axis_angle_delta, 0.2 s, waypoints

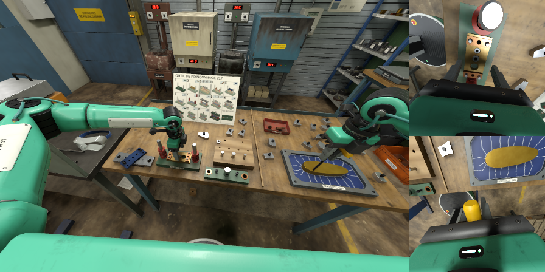R 435 -410 219, 0 0 -100, -1 -100 0, 19. L 540 148 74, -1 -1 -100, 100 -10 -1, 71. Base. Head 3 46. Camera 136 3 610, 69 4 -72, 5 -100 0

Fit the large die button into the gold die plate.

right position: 0.0 0.0 0.0; gripper: 1.1
left position: 1.0 -2.0 4.6; rotation: 0.53 -0.85 -0.03 0.3; gripper: 6.5
base: 0.0 0.0 0.0
head: 0.1 0.0
